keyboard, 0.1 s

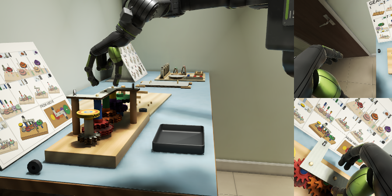R -115 124 826, 0 100 0, -98 0 20, 43, tips 15 18 124, 24 76 125, 6 75 125, -10 40 66, -22 39 59. L 32 -164 588, 0 100 0, 93 0 36, 96, tips 15 12 123, 21 -106 124, 4 -106 125, -13 -107 122, -28 -104 102. Base. Camera 1108, 0 20 98, 100 0 0

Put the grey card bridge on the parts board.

R> f6 x1
